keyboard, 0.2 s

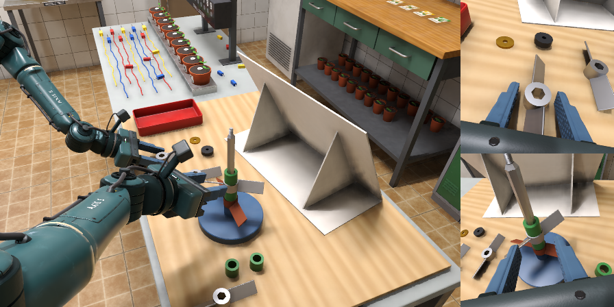R -36 480 495, 57 50 65, 76 -1 -65, 44. L -187 628 751, 83 50 23, 26 1 -96, 48. Camera 656, 0 63 77, 100 0 0

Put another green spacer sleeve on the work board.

R> d21 f11 w30 q1
